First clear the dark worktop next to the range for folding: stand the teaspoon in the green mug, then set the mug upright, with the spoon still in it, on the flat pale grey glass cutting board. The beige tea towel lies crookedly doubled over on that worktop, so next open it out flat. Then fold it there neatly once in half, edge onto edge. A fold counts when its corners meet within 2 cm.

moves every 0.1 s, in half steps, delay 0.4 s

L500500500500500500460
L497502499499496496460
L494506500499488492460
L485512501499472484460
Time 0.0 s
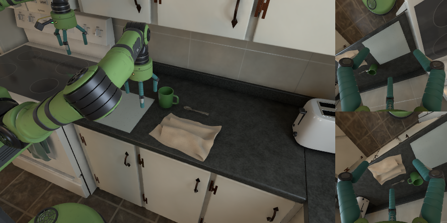C541 R479624404500600500408500538102e466569335 L403606461500600500407500538102e338564443

L475518500497456473500
L465524502494444464500
L460526499491436456500
L458528500486432454500e361490521
L459530497482430453500e364496511
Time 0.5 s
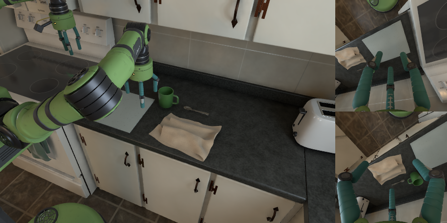C541 R480624404500600500408500538102e466569335 L402608462507600500404507527047e330563445

L459530497477432453500e368504505
L459530497473434452500e372514502
L459530497468436452500e377522498
L458528500464438451500e382528494
L457528498460440450500
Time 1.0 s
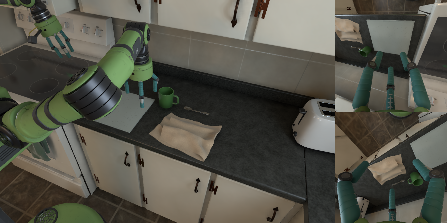C541 R479624404500600500408500538102e466569335 L394613462536593502409536481047e304561449

L457528498456442452500
L459528497454446452500
L461526499452452453500
L466522499458460459500e418564495
L474516498465470467500e434564499
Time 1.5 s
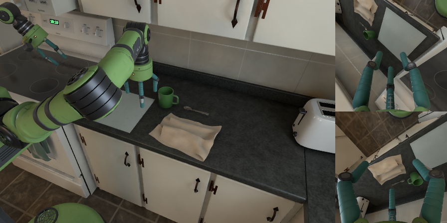C541 R479624404500600500408500538102e466569335 L385619462564577504442552437047e281566448

L483512500476480481500e454550501
L491506499488490489500
hold
hold
hold
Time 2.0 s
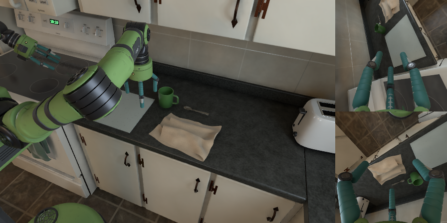C541 R479624404500600500408500538102e466569335 L379623462581559505474543413047e265577447

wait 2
R504500501502500499500
R515498501506498498500
R532498502510494499500
R551496501516490497500
R570496501523488494500e514536472
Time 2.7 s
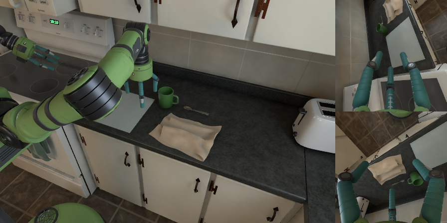C541 R479624404500600500408500538102e466569335 L379624462582557505477541412047e264579447

R589498501528484490500e516546467
R605500498531480487500e519560464
R621508494532476483500e524576466
R632518490533474480500e526586470
R640532490531472474500e525596474
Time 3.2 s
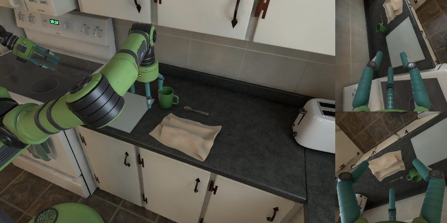C541 R488623404502600510406499533102e468575331 L379624462582557505477541412047e264579447

R645548492530468471500e528606490
R643566497524464466500e526612502
R636582508519460462500e529616522
R625598525511456458500e527620541
R611608544504450456500e521618560
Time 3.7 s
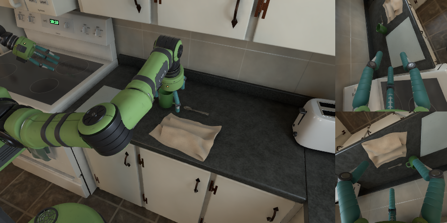C541 R512626403510594533402504517102e473592326 L379624462582557505477541412047e264579447

R595614567496444453500e519604585 L501500502
R576612590491440448500
R554602615483434445500
R536588634478430442500
R519568648473426440500
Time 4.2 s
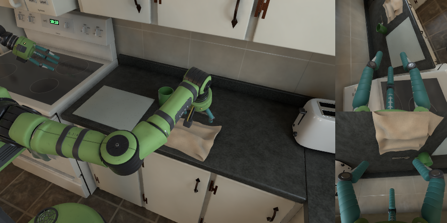C541 R537643406520586547405528490102e478615334 L379624461582557505477541412047e264579447

R506544657467422435500
R494518661464422432500
R487494657463422430500
R481474646462426433500
R479462630461432435500
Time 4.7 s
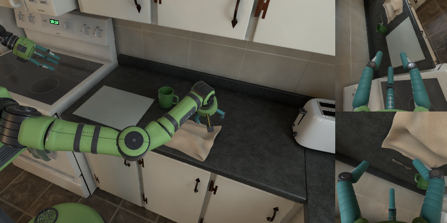C541 R547662429528583549435554446102e478627359 L379624462582558505477541412047e264579447

R481456610459438438500
R483456593461444443500
R486456575463452449500
R487460560468460456500
R488464546472468463500
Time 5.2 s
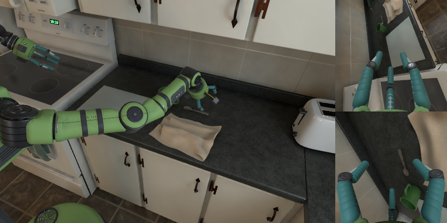C541 R544660457541579545497551414102e472623383 L379624462582557505477541412047e264579447

R493472534479476471500
R495480523485484482500
R498488513492490490500
hold
R499498503
